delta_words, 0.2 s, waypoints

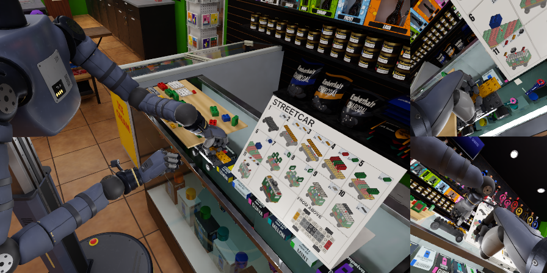R -82 599 695, 78 50 39, 44 -87 22, 0, tips 21 44 80, 17 48 125, 6 43 74, -10 40 66, -22 39 60. L 43 643 801, 3 100 0, -85 3 -53, 0, tips 18 -34 104, 20 -54 101, 7 -44 71, -10 -40 63, -21 -39 58. Base. Camera 674, 0 58 82, 100 0 0

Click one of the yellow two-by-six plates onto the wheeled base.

R right 4 down 1 away 1 tipaway 0t500501500i500499499m500500500r500500500l500500500 L right 1 down 5 away 1 tipleft 2 open 2t500500501i499498505m500500500r500500500l500500500 B500500500
